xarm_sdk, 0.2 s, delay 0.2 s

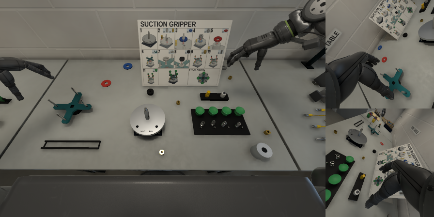R 507 -306 201, 0 0 -100, 27 96 0, 81, tips 13 -11 103, 20 89 104, 5 89 105, -9 34 56, -18 32 50. L 382 397 222, 0 0 -100, -90 43 0, 81, tips 13 10 103, 18 -89 104, 3 -90 105, -11 -90 102, -24 -88 86. Base. Head 0 57. Camera 122 0 497, 54 0 -84, 0 -100 0
right.set_servo_cartesian([507.1, -305.6, 201.5, -179.8, -0.1, 164.4])
right.set_gripper_position(850)
right.move_thumb(12.7, -10.6, 103.2)
right.move_index(19.8, 88.9, 104.3)
right.move_middle(5.3, 89.5, 105.3)
right.move_ring(-8.5, 33.7, 55.9)
right.move_little(-18.1, 32.3, 50.1)
left.set_servo_cartesian([381.7, 397.1, 221.9, -179.9, 0.0, -115.5])
left.set_gripper_position(850)
left.move_thumb(12.7, 10.3, 103.3)
left.move_index(17.7, -89.0, 104.2)
left.move_middle(3.3, -89.5, 105.2)
left.move_ring(-10.5, -90.1, 102.1)
left.move_little(-23.7, -87.9, 85.7)
base.move(0.0, 0.0, 0.0)
head.move(0.1, 57.2)

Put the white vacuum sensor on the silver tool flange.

right.set_servo_cartesian([506.4, -305.7, 181.9, -179.9, 0.0, 164.4])
right.set_gripper_position(826)
right.move_thumb(12.7, -4.6, 104.2)
right.move_index(19.8, 79.9, 105.3)
right.move_middle(5.3, 83.4, 105.3)
right.move_ring(-8.6, 33.9, 55.8)
right.move_little(-17.9, 32.3, 50.3)
left.set_servo_cartesian([381.6, 396.9, 221.9, -179.9, 0.0, -115.5])
base.move(0.0, 0.1, 0.0)
